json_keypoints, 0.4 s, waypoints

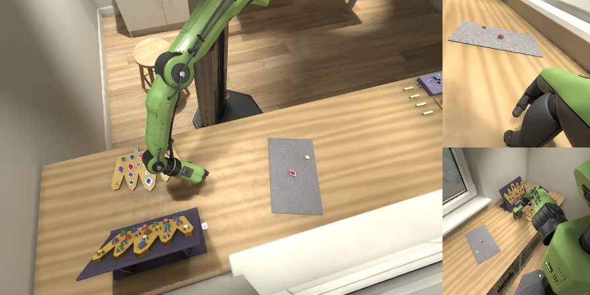R 41 -613 47, 6 31 -95, 99 -11 2, 13, tips 15 28 124, 16 66 125, 7 45 68, -10 41 63. Base. Camera 202 -855 882, -12 40 -91, 96 29 0
{"arm": {"points": [33.9, -650.2, 161.4, 24.5, -611.5, 47.0, 57.0, -615.2, 47.7], "thumb": [15.0, 28.0, 123.7], "index": [15.5, 66.2, 124.9], "middle": [6.9, 45.1, 68.0], "ring": [-9.7, 40.6, 62.7]}, "base": [0.0, 0.0, 0.000]}

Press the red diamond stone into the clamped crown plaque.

{"arm": {"points": [115.7, -662.4, 164.2, 110.0, -615.8, 52.2, 146.2, -624.2, 53.0], "thumb": [14.9, 24.4, 124.3], "index": [15.5, 68.7, 124.9], "middle": [6.1, 43.5, 73.6], "ring": [-9.7, 40.2, 65.7]}, "base": [0.0, -0.1, 0.001]}
